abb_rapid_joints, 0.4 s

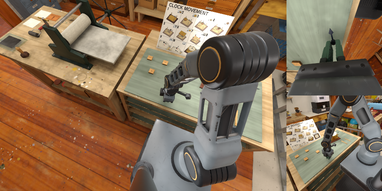R joints -33 29 131 1 21 -73, 335 184 52, -1 0 -100, -96 -27 1, 12. Torso joints 522. Base. Camera -3 191 729, 40 17 -90, 39 -92 0
MoveAbsJ [-33.5,28.7,131.1,0.9,20.6,-73.0], vmax, fine, tool0;
g_MoveTo 11.9;
Set_torso [522.5];
Set_base [0.0,0.0,0.0];

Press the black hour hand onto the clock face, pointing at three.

MoveAbsJ [-24.5,31.0,121.2,-0.4,28.3,-40.2], vmax, fine, tool0;
g_MoveTo 0.0;
